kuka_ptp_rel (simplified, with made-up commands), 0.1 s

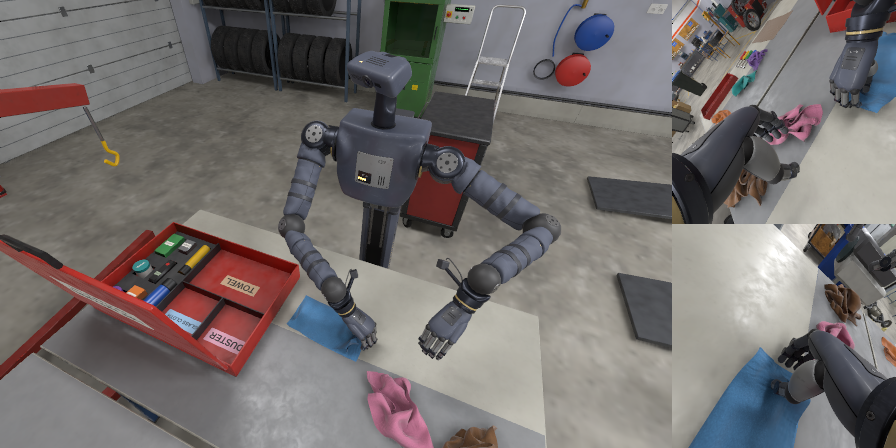R joints 46 3 -61 71 58 -65 -33, 502 113 32, -1 -6 -100, 11 99 -6, 28, tips 15 25 124, 21 69 125, 4 69 125, -13 69 122, -28 71 109. L joints 40 70 -43 109 73 -57 3, 519 316 183, 1 0 -100, -87 50 -1, 50, tips 15 -15 125, 21 -79 126, 4 -79 126, -13 -80 122, -28 -82 110. Torso joints 768. Base. Camera 1011 228 982, -69 -28 -67, -38 92 1

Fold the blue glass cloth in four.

R: PTP_REL {A1 0.31, A2 0.16, A3 0.13, A4 0.74, A5 0.06, A6 -0.61, A7 0.55}
R: GRIP(36.0)
R: SET_thumb({thumb_x -0.1, thumb_y -1.6, thumb_z 0.1})
R: SET_index({index_x 0.0, index_y 1.8, index_z 0.0})
R: SET_middle({middle_x 0.0, middle_y 1.7, middle_z 0.0})
R: SET_ring({ring_x 0.0, ring_y 1.7, ring_z -0.1})
R: SET_little({little_x 0.0, little_y 2.7, little_z 0.0})
L: GRIP(50.0)
